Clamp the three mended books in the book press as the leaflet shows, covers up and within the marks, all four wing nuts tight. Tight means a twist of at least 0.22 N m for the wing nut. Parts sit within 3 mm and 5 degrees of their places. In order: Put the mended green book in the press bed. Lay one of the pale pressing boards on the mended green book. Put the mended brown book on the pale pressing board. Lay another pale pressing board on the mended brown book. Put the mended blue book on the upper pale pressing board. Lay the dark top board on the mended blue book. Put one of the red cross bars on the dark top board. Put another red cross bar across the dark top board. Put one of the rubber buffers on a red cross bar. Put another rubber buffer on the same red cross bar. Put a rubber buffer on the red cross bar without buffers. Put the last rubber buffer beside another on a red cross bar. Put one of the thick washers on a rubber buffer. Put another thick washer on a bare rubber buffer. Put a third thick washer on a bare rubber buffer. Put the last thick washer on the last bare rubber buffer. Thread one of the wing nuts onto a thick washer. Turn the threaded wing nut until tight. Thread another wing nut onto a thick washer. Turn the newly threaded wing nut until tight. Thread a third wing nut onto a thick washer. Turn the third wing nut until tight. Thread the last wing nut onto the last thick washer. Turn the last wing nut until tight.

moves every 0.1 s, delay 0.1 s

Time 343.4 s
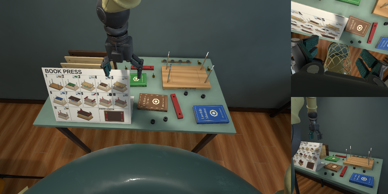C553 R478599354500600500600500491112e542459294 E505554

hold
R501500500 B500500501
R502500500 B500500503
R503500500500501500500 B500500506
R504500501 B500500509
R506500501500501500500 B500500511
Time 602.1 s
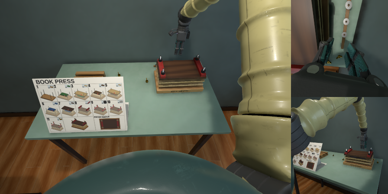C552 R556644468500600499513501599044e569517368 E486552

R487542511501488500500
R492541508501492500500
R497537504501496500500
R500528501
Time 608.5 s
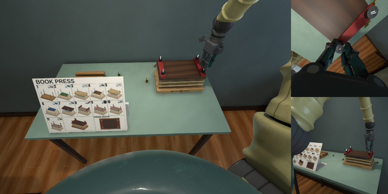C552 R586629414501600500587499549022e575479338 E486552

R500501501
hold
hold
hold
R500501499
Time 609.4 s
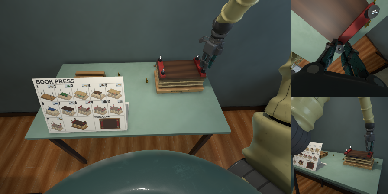C552 R587631414501600500587499549022e576480339 E486552

R500503500
R500502500
hold
hold
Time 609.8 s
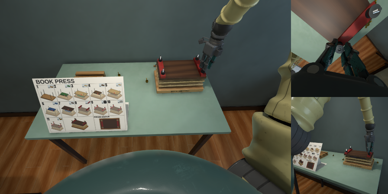C552 R587632415500600500587499549022e576481339 E486552

R500502499
R500505499
R499507500
R499506500
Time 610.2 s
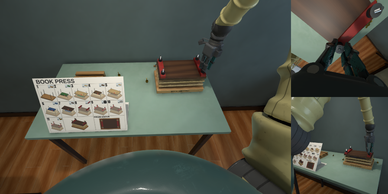C552 R587634414500600501587499549022e576481340 E486552

R499505499
R499503499
R500502500
R500502500
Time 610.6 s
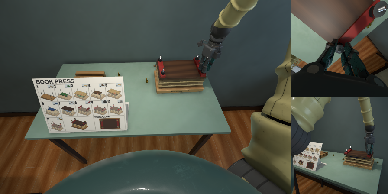C552 R586636414501600500587499549022e576482342 E486552

hold
hold
hold
R499499500500500500522
hold
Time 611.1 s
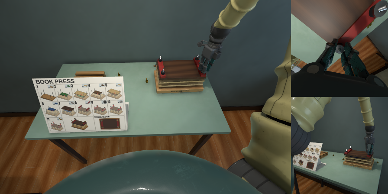C552 R586636414501600500587499549022e576483342 E486552

hold
hold
hold
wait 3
R500488499
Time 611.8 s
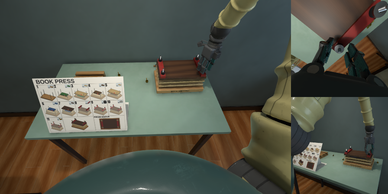C552 R586636415500600500587499549044e576483342 E486552

R499476500
R490469508
R481469518500499500500
R476481527499494500500e484501505
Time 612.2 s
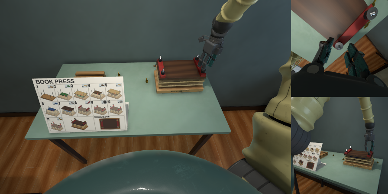C551 R585628416500600501587499549044e574479338 E486552

R474495531499488500500
R473504532500485500500
R472505532500483500500
R471504531500483500500
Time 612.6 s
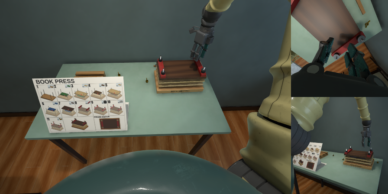C552 R574624429501600500579500562044e569482342 E486552

R470503531501483500500
R470504532501483501500
R470505533500483501500
R471507534500482500500
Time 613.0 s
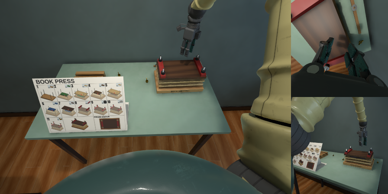C552 R561625443501600500559500580044e567490351 E486552

R471508533501482500500
R472508531501483500500
R474509529501484500500
R477518525501485501500
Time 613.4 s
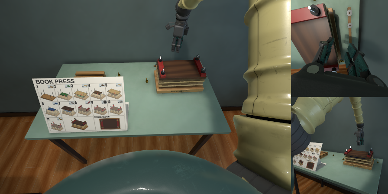C552 R548629458501600499535500593044e562502360 E486552

R480528521501485501500
R486537517501486500500
R490543513501487500500
R492546512501489500500
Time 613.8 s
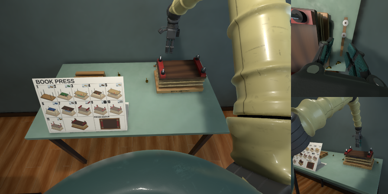C552 R539640468501600500513500599044e559517369 E486552

R493546511501490500500
R496543507501493500500
R498538502501496501500
R499528499
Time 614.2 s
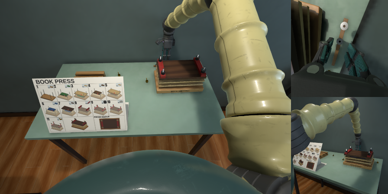C552 R537660472501600500498500600044e557533375 E486552

R500518499
R500509499
hold
hold
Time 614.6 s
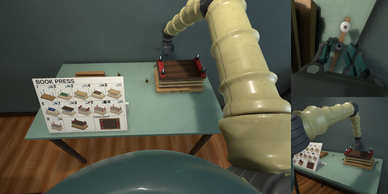C552 R536669472500600500497500600044e557540377 E486552

hold
hold
R500506499
R501512499
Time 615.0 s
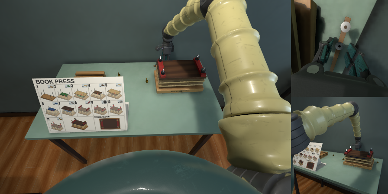C552 R536669472500600501497499600044e557540377 E486552

R501513500499500500500
R500509501499500500496
R500505500
R500503499
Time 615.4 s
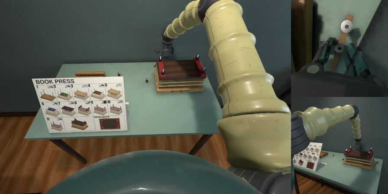C552 R537675472500600499497501600042e557544378 E486552

hold
hold
R499499500501500500495
hold
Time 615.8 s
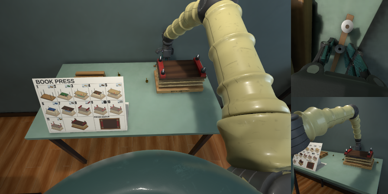C552 R537675472500600500497500600037e557544379 E486552

R500499500500500500500
hold
R500500500500500500465
hold
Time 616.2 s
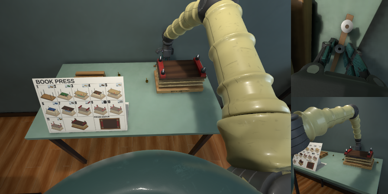C552 R537675472500600500497500600032e557544379 E486552

R499499499
hold
hold
hold
R500489499
